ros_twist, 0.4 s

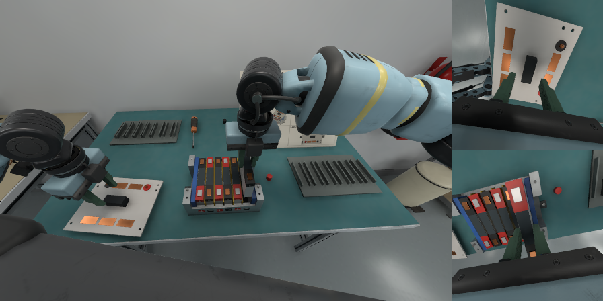R 440 -4 156, 1 0 -100, 21 -98 0, 22. L 323 368 95, -1 -1 -100, 100 8 -1, 46. Base. Head 9 48. Camera 185 12 477, 66 11 -74, 16 -99 0

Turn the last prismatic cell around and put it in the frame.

right_twist: {linear: {x: 0.001, y: 0.001, z: -0.046}, angular: {x: 0.00, y: 0.00, z: 0.00}}
right_gripper: {position: 0.000}
left_twist: {linear: {x: 0.000, y: 0.000, z: 0.000}, angular: {x: 0.00, y: 0.00, z: 0.00}}
left_gripper: {position: 0.046}
cmd_vel: {linear: {x: 0.000, y: 0.000}, angular: {z: 0.000}}
head: {pan: 0.00, tilt: 0.00}
